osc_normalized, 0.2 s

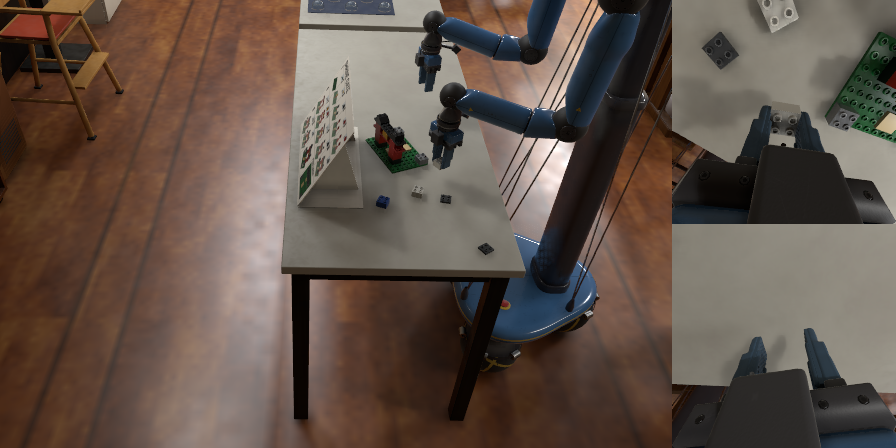R 395 -315 98, 0 0 -100, 25 -97 0, 46. L 393 88 69, 0 0 -100, 56 -83 0, 30. Base. Camera 777 1619 1203, -4 -74 -67, -100 2 4

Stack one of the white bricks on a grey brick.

[0.000, 0.000, 0.000, 0.000, 0.000, 0.000, 0.01, 0.061, -0.245, 0.072, -0.005, 0.004, -0.182, 0.99, 0.000, 0.000, 0.000]
